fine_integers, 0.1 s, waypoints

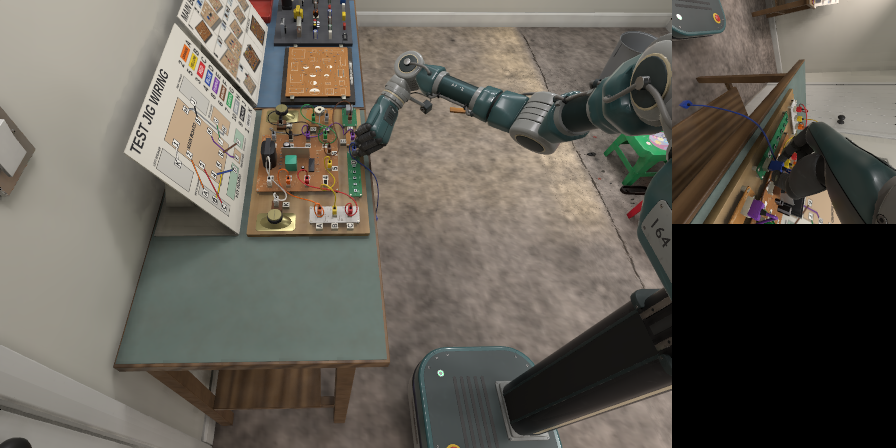R 407 -512 833, 72 -1 -70, -1 100 -2, 4, tips 17 33 124, 17 59 126, 7 45 63, -11 43 56, -22 42 51. Base. Camera 484 217 1550, -3 -57 -82, -100 2 1
40738,-51247,83312,-168,23401,-194,359,1651,3348,12450,1694,5904,12553,655,4511,6285,-1058,4290,5574,-2200,4194,5101,0,0,0

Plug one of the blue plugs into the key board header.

40742,-51300,83143,-75,23387,-271,0,1753,4774,11956,1809,4392,11958,652,4514,6278,-1080,4317,5533,-2123,4109,5171,-2,-86,-1
